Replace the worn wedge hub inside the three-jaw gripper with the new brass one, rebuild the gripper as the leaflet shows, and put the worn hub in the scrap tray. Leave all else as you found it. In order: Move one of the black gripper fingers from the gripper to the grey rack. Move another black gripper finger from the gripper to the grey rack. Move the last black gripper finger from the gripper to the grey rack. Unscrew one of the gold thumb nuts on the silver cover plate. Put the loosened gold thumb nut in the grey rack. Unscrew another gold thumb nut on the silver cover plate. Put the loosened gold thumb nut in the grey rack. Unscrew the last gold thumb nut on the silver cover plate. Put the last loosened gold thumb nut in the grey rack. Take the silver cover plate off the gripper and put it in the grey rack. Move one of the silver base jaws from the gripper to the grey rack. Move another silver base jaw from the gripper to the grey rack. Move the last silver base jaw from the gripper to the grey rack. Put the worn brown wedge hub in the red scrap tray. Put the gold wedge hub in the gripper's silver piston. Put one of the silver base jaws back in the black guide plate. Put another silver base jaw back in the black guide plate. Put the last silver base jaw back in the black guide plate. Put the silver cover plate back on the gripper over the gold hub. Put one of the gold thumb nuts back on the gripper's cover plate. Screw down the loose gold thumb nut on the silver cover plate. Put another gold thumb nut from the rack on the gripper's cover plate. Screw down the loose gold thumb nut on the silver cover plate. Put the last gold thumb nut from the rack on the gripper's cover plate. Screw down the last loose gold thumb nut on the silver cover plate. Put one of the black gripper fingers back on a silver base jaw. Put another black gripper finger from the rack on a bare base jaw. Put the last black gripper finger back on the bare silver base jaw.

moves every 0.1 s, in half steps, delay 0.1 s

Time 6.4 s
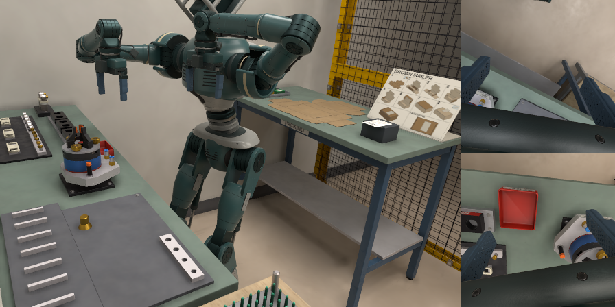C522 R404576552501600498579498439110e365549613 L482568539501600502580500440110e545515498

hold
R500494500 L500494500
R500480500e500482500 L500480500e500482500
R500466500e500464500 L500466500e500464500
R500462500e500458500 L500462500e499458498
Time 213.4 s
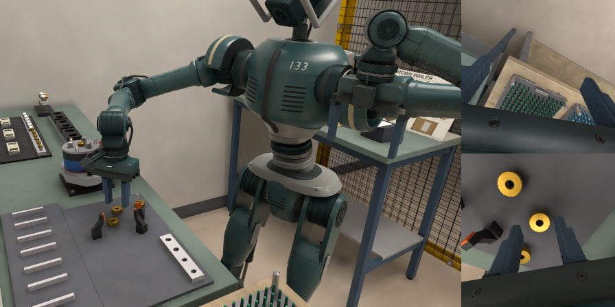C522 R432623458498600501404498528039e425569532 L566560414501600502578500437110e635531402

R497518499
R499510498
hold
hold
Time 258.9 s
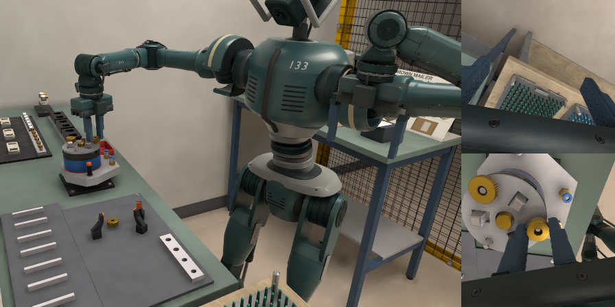C522 R405598508502600501565498576026e433546576 L566560414501600502578500437110e635531402

R502504499500612500500e498494501
R502504499500604500500
R502504499500566500500
hold
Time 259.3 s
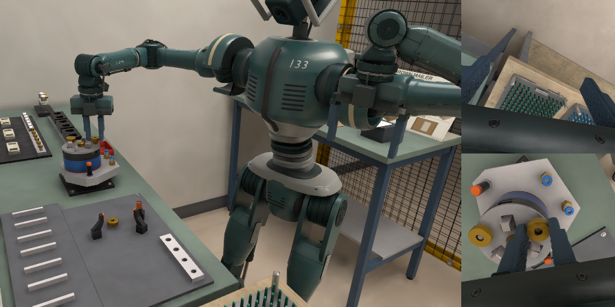C522 R405598506502600500599498514026e433545576 L566559414501600502578500437110e635530402

hold
hold
R500500500
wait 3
R502502499500486500515
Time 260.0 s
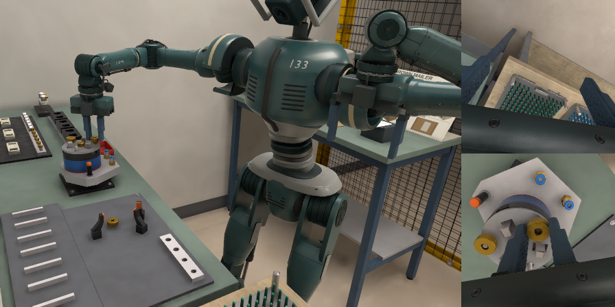C522 R405598506502600500600498494026e433545576 L566560414501600502578500437110e635530402

R502502499500464500506
R500502500500432500500
R500500500500406500500
R500500500500396500500
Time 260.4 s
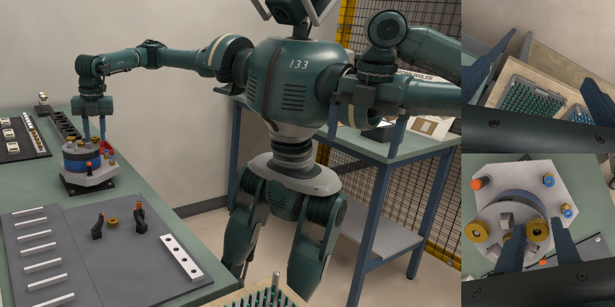C522 R406598507502600500595498532032e433545576 L566560414501600502578500437110e635530402

R500500500500392500500
R500500500500390500500
R500500500500392500500
R500500500500392500500
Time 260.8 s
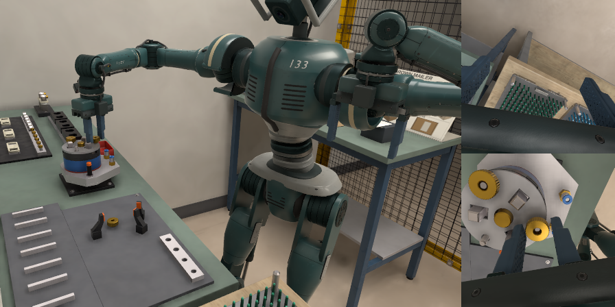C522 R406598508501600502541498591032e433545576 L566560414501600502578500437110e635530402

R500500500500392500500
R500500500500392500500
R500500500500392500500
R500500500500390500500
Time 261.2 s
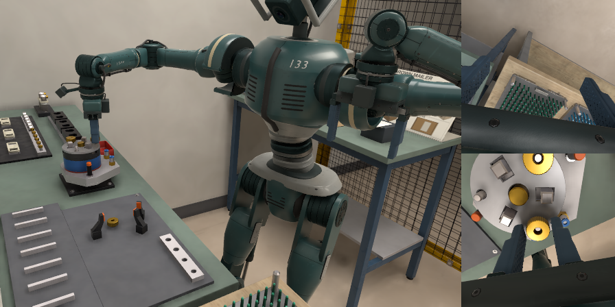C522 R405598509500600502461498592032e433545576 L566560414501600502578500437110e635530402

R500502500500390500500
R500502500500392500500
R500500500500392500500
R500500500500392500500
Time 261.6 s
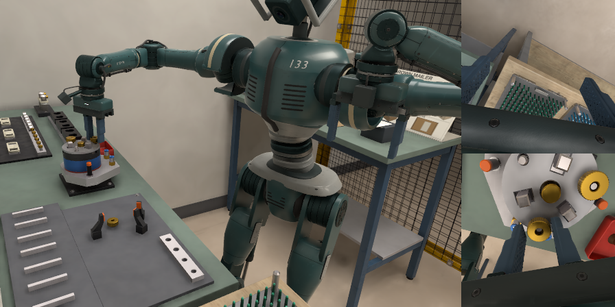C522 R403598509498600501406498534032e433545577 L566560414501600502578500437110e635530402

R500500500500392500500
R500500500500392500500
R500500500500392500500
R500500500500392500500
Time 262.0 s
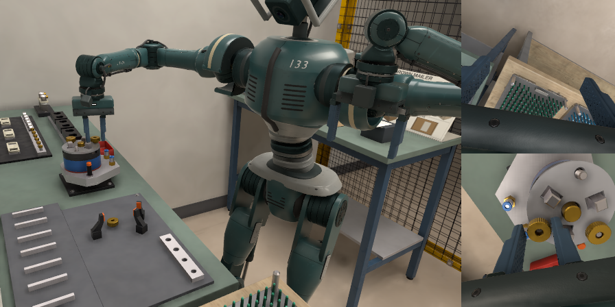C522 R402598508498600500411498454032e433545577 L566560414501600502578500437110e635530402

R500500500500392500500
R500500500500392500500
R498500501500392500500
R498498501500390500500
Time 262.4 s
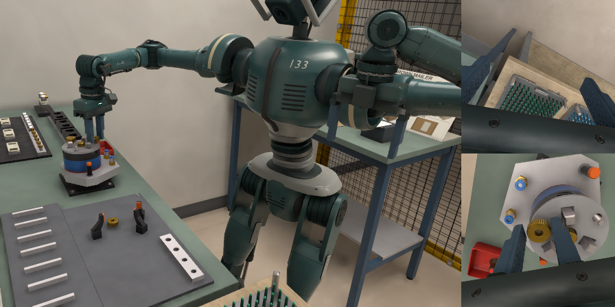C522 R402598506499600498474498404032e433545577 L566560414501600502578500437110e635530402

R500498500502390499500
R500500500502392499500
R500502500500400500500
R500500500500436500500
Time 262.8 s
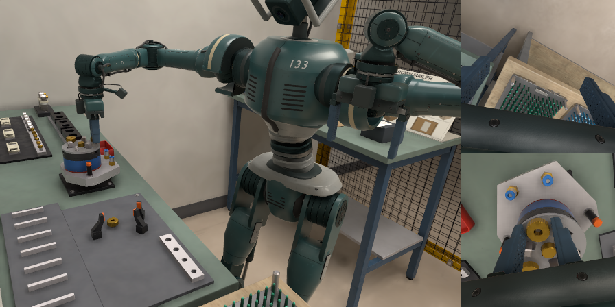C522 R403598505501600498553498415032e433546577 L566560414501600502578500437110e635530402

hold
hold
hold
R500500500500516500468
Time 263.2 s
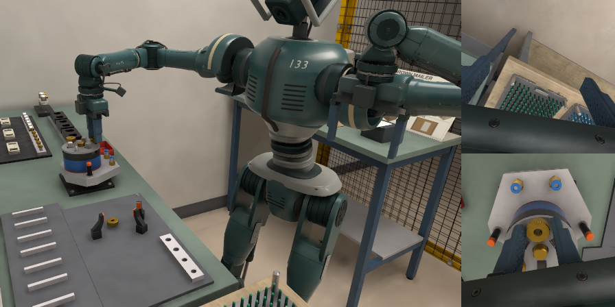C522 R404598505501600498568498426032e433546576 L566560414501600502578500437110e635530402

R500500500500536500500
R502500499500566500500
R502500499500594500500
R502500499500606500500
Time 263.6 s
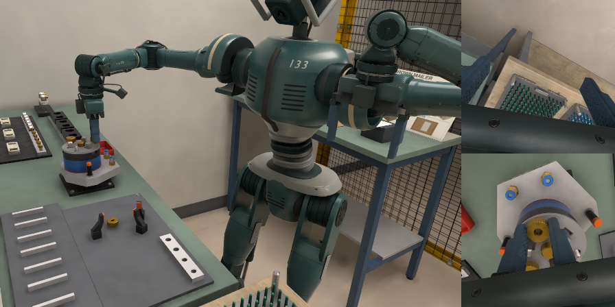C522 R403598506500600498535498406026e433546576 L566560414501600502578500437110e635530402

R500500500500608500500
R500502500500608500500
R500502500500608500500
R500502500500610500500
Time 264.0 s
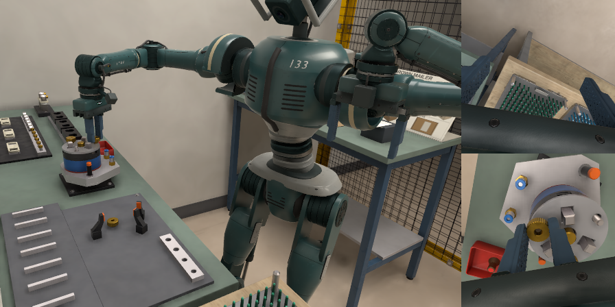C522 R402598507499600498456498410026e433546577 L566560414501600502578500437110e635530402

R500502500500610500500
R500502500500608500500
R500502500500608500500
R500502500500608500500
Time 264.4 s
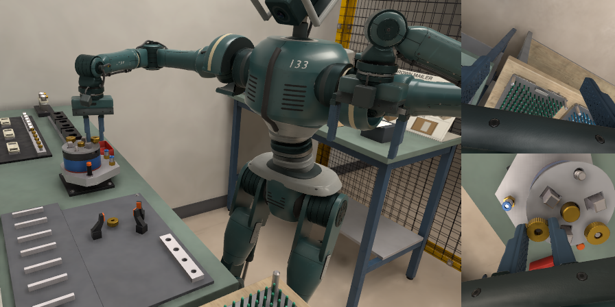C522 R402598508498600500404498472026e433546577 L566560414501600502578500437110e635530402

R500502500500610500500
R500500500500608500500
R502500499500608500500
R503500501500610500500
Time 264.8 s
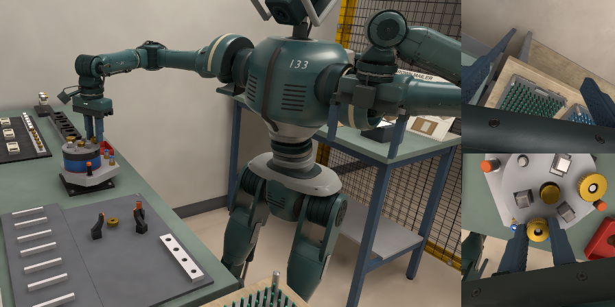C522 R403598509499600501414498552026e433546576 L566560414501600502578500437110e635530402

R503500501500608500500
R503500501500608500500
R503500501500608500500
R503500501500608500500
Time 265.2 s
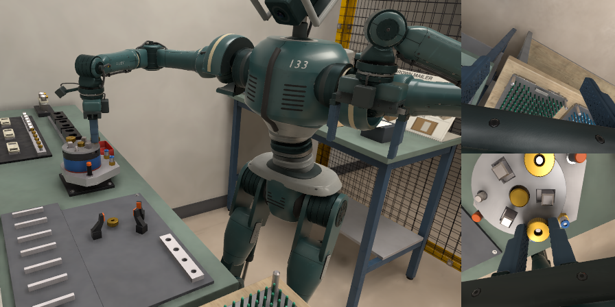C522 R405598509500600502480498598026e433546577 L566560414501600502578500437110e635530402

R503500501500608500500
R503500501499608498500
R502500499499608498500
R502500499500608500500
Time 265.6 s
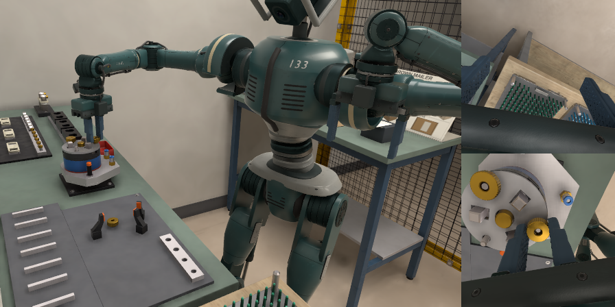C522 R405598508501600501558498581026e433546576 L566560414501600502578500437110e635530402

R502500499500610500500
R502500499499610498500
R502500499499600498500
R502500499500562500500
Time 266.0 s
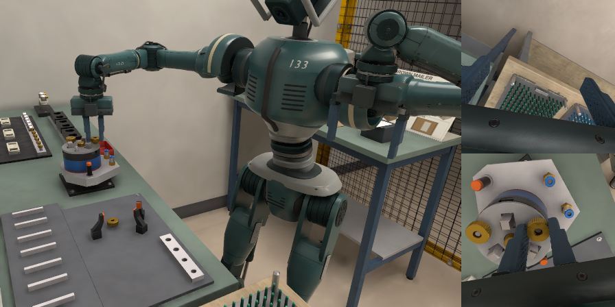C522 R405598506502600500599498512026e433547576 L566560414501600502578500437110e635530402

R502500499500522500500
hold
hold
R500500500499484498515
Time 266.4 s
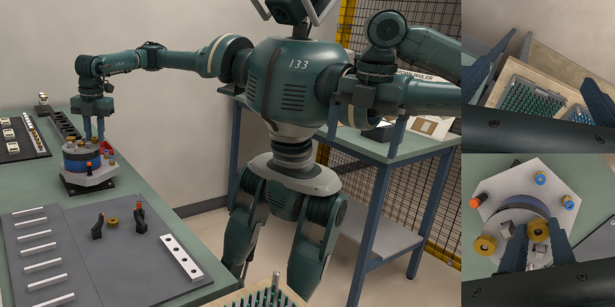C522 R405598506502600500600498494026e433547576 L566560414501600502578500437110e635530402

R500500500499464498507
R500500500500432500500
R498500501500406500500
R498500501500394500500
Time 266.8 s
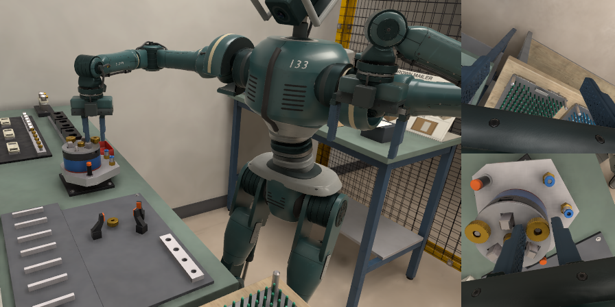C522 R405598507502600500595498532033e433547576 L566560414501600502578500437110e635530402

R500500500500392500500
R502500499500390500500
R500500500500392500500
R500500500500392500500e499492503
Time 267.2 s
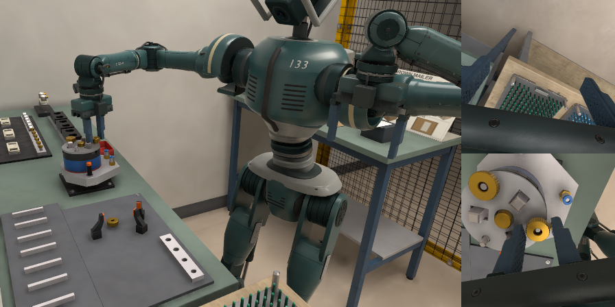C522 R405598508502600502541498591033e433547576 L566560414501600502578500437110e635530402

R500500500498392501500
R500500500498390501500
R500502500500390500500
R499500498500392500500
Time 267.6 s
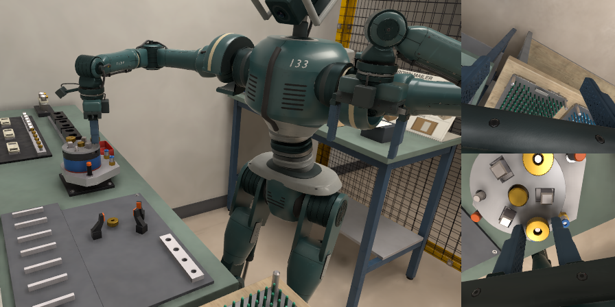C522 R404598509500600502461498592033e433546577 L566560414501600502578500437110e635530402

R500500500500392500500
R498500501500392500500
R498498501500392500500
R500500500500392500500
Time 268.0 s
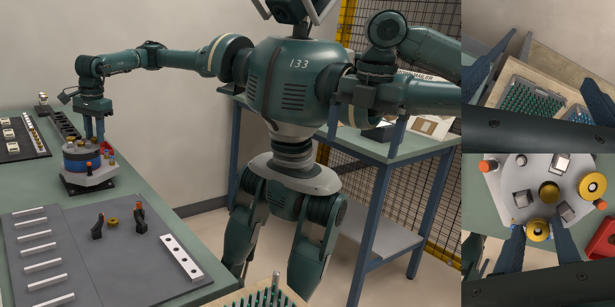C522 R403598509498600501406498534033e433546576 L566560414501600502578500437110e635530402

R500500500500392500500
R500500500500392500500
R500500500500392500500
R500500500500392500500
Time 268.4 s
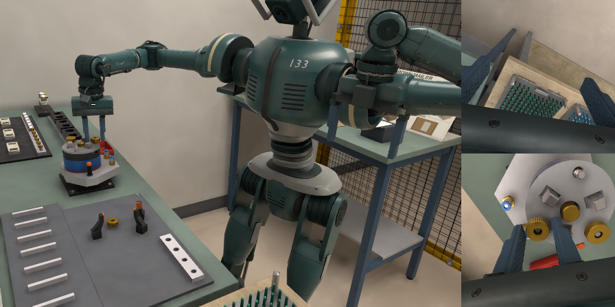C522 R402598508498600500411498454033e433546576 L566560414501600502578500437110e635530402

R500500500500392500500
R500500500500392500500
R500500500500390500500
R501500502500392500500
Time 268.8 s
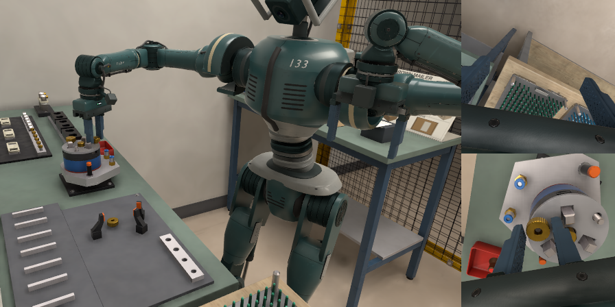C522 R402598506499600498474498403033e433546577 L566560414501600502578500437110e635530402

R501500502500392500500
R500500500500392500500
R500502500500400500500
R500502500502438499500
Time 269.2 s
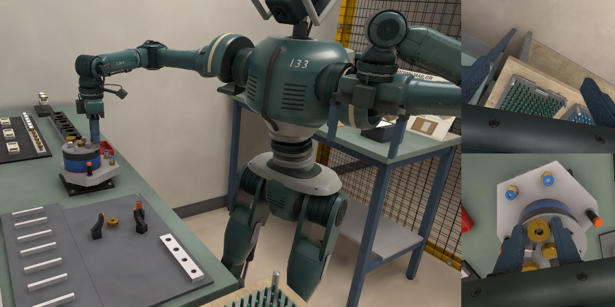C522 R403598506500600498553498415033e433546577 L566560414501600502578500437110e635530402

R500500500502478499500
hold
hold
R500500500500516500468
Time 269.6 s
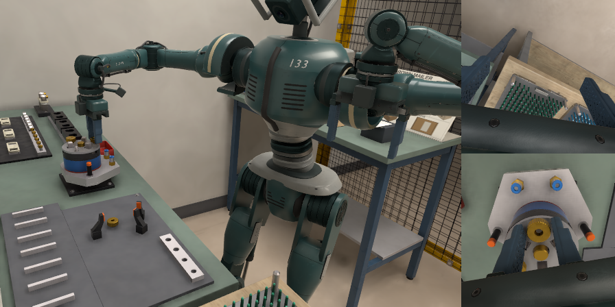C522 R404599506501600498568498426033e433546576 L566560414501600502578500437110e635530402

R499500498500536500500
R501500497500566500500
R499500498498594501500
R499500498500608500500
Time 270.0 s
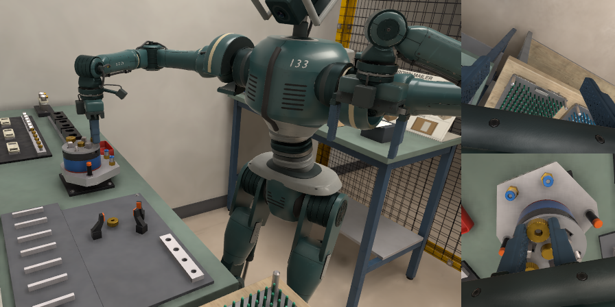C522 R403599506501600498536498407026e433546576 L566560414501600502578500437110e635530402

R500500500500610500500
R500500500501608502500
R500500500500608500500
R500500500500608500500
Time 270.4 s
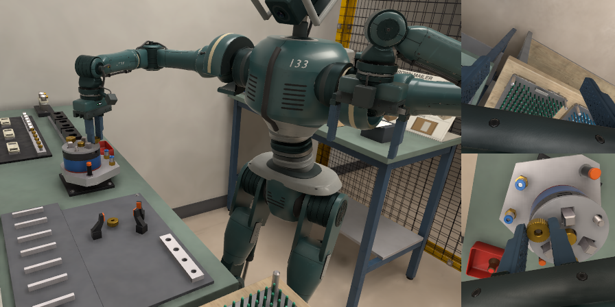C522 R402599507499600498456498410026e433546577 L566560414501600502578500437110e635530402

R498500501500610500500
R500500500500610500500
R500500500500608500500
R500500500500608500500
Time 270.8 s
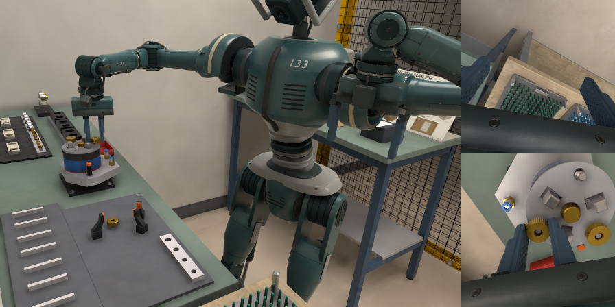C522 R402599508498600500404498472026e433546576 L566560414501600502578500437110e635530402

R501500502500608500500
R501500502500608500500
R501500502500608500500
R501500502500610500500
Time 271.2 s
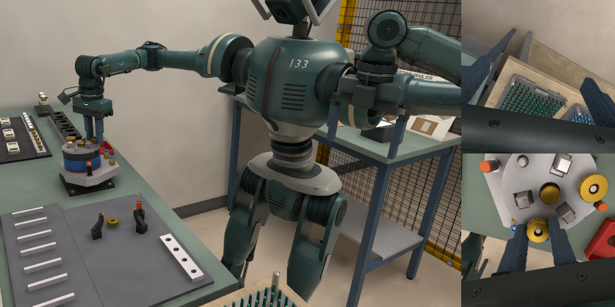C522 R403599509498600501414498552026e433547576 L566560414501600502578500437110e635530402

R501500502500608500500e498494501
R501500502500608500500
R503500501500608500500
R503500501500608500500
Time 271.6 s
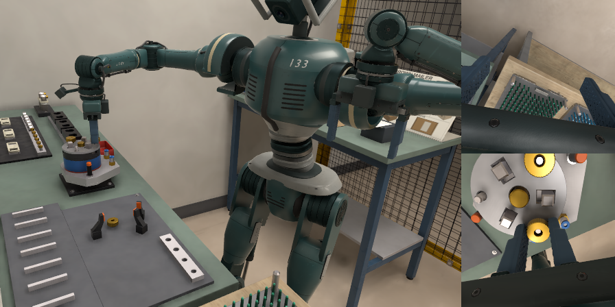C522 R404599509500600502480498598026e433546576 L566560414501600502578500437110e635530402

R503498501500610500500
R503498501500608500500
R502498499500608500500
R500498500500608500500
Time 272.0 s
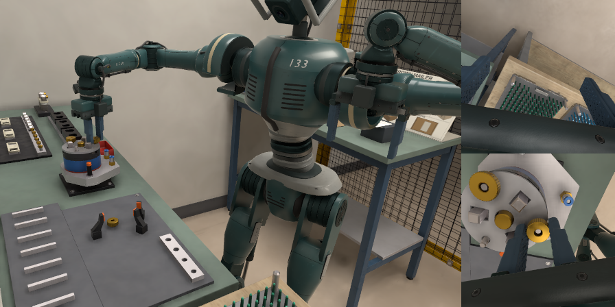C522 R405599508501600501558498581026e433546576 L566560414501600502578500437110e635530402

R500498500500608500500
R500500500500608500500
R500500500500602500500
R500500500500564500500
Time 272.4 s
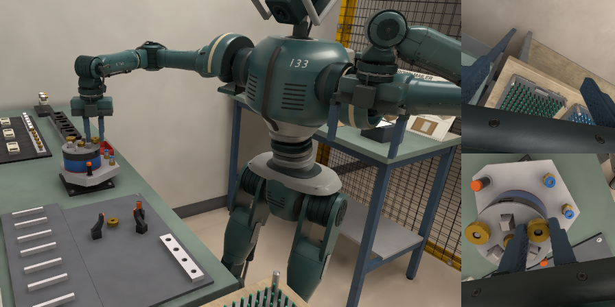C522 R405599506502600500599498513026e433547576 L566560414501600502578500437110e635530402

hold
hold
hold
R499500498500484500515
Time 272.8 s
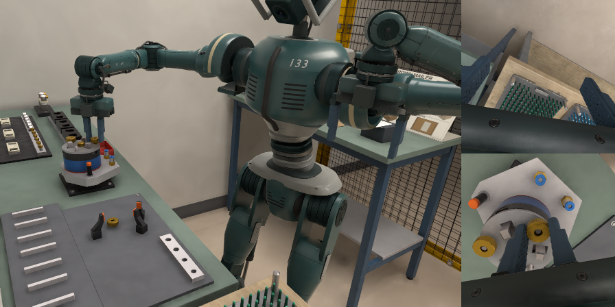C522 R405599506502600500600498494026e433547576 L566560414501600502578500437110e635530402

R499500498500464500506
R499500498500434500500
R500500500500406500500
R501500502500394500500
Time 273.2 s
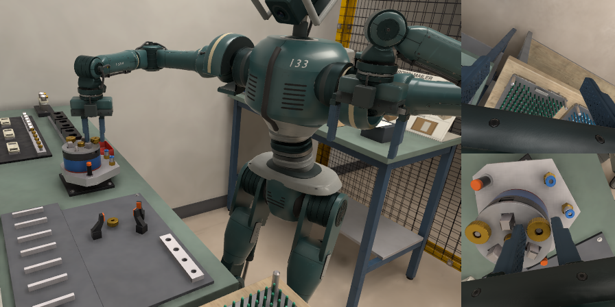C522 R405599506502600500595498531032e433547576 L566560414501600502578500437110e635530402

R501500502500390500500
R500500500500390500500
R500500500500392500500
R500500500500392500500
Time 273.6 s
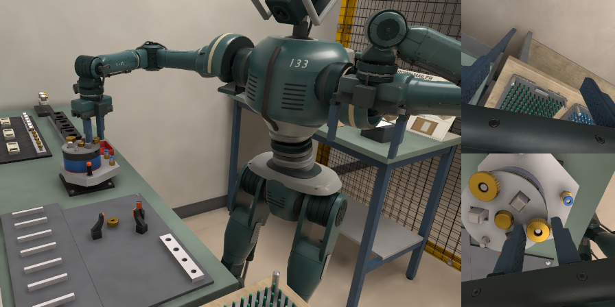C522 R405599508501600502541498591032e433547576 L566560414501600502578500437110e635530402

R500500500500392500500
R500500500500392500500
R500500500500392500500
R500500500500392500500
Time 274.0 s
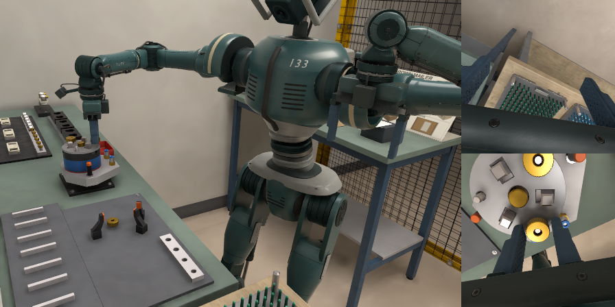C522 R404599509500600502461498592032e433547576 L566560414501600502578500437110e635530402

R500500500500392500500
R502500499500392500500
R502500499500392500500
R499500498500392500500
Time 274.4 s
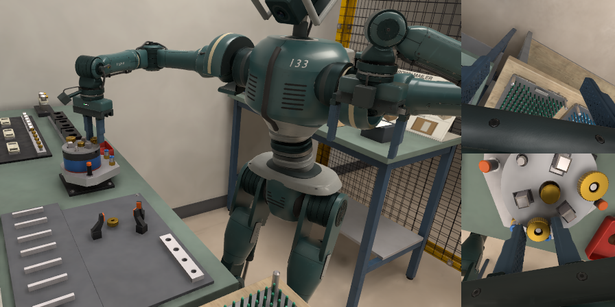C522 R403599509498600501406498534032e433547576 L566560414501600502578500437110e635530402

R497498499500390500500
R500500500500392500500
R501500502500392500500
R500500500500392500500
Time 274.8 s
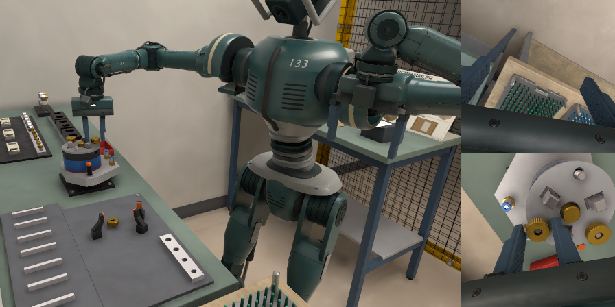C522 R402599508498600500411498454032e433547576 L566560414501600502578500437110e635530402

R500500500500392500500
R500500500500392500500
R500500500500392500500
R500500500500392500500
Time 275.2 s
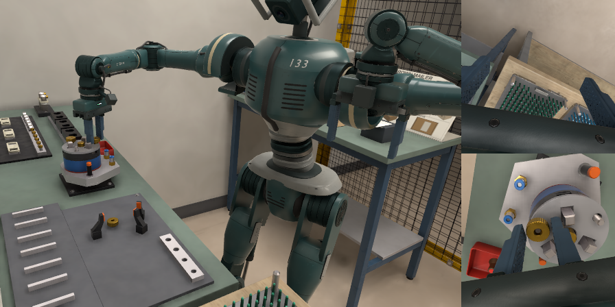C522 R402599506499600498474498403032e433546577 L566560414501600502578500437110e635530402

R500500500500392500500
R500500500500392500500
R500500500502398499500
R500500500502436499500
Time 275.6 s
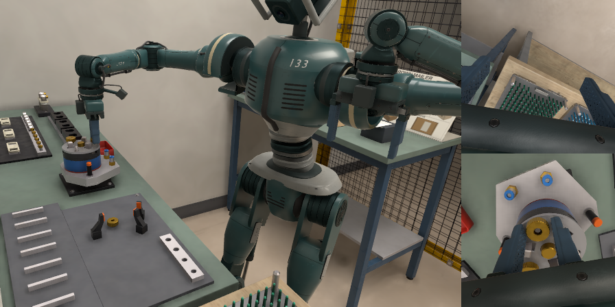C522 R403599505501600498553498415032e433546577 L566560414501600502578500437110e635530402

R500500500500478500500
hold
hold
R500502500500516500468
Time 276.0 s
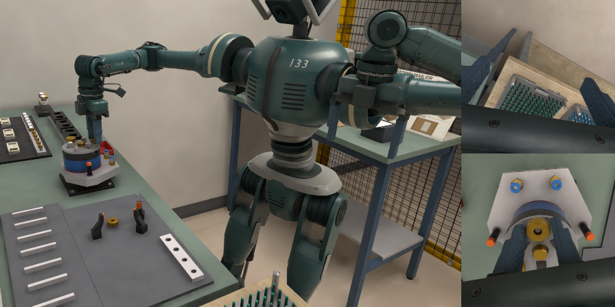C522 R404598505501600498568498426032e433547576 L566560414501600502578500437110e635530402

R499502498500536500500
R499500498500568500500
R502500499500594500500
R502500499500606500500
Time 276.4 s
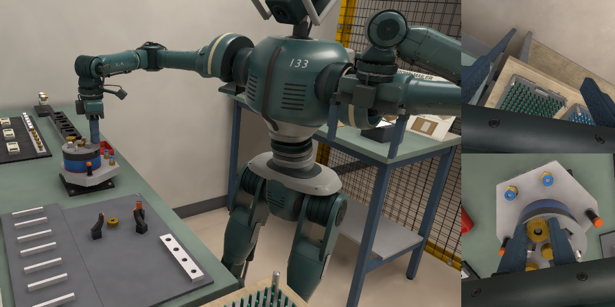C522 R403599505500600498544498410026e433547576 L566560414501600502578500437110e635530402

R502500499500608500500
R500500500500608500500
R500500500500610500500
R499500498500608500500
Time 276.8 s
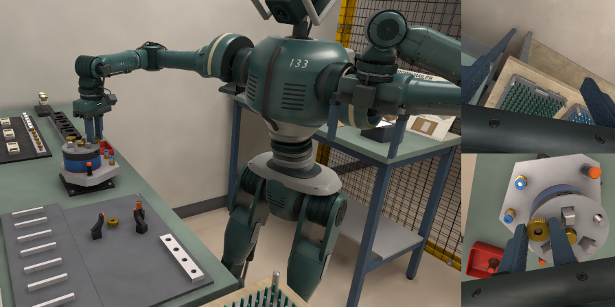C522 R402599507499600498456498410026e433547577 L566560414501600502578500437110e635530402

R499500498500608500500
R499500498500608500500
R499500498500610500500
R499500498500608500500
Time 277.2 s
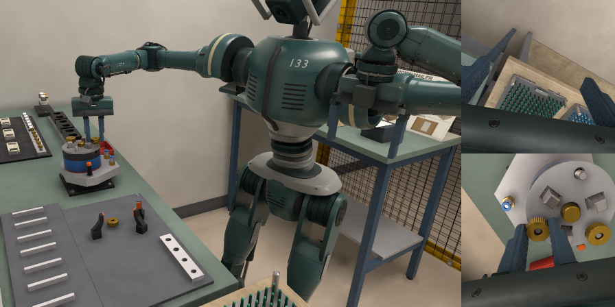C522 R402599508498600500404498472026e433547576 L566560414501600502578500437110e635530402

R499500498500608500500e497494499
R499500498500608500500
R499500498500608500500
R499500498500608500500
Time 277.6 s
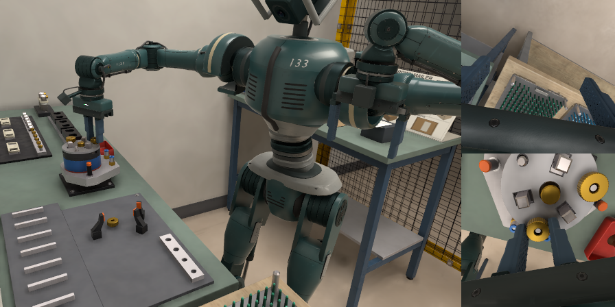C522 R403599509499600502414498551026e433546576 L566560414501600502578500437110e635530402

R501500497500610500500
R501500497500608500500
R499500498500608500500
R499500498500608500500
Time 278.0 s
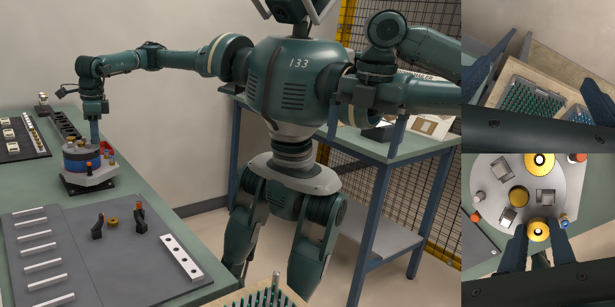C522 R405599509500600502480498598026e433547576 L566560414501600502578500437110e635530402

R499500498500608500500
R499500498500608500500
R499500498500610500500
R499500498500610500500
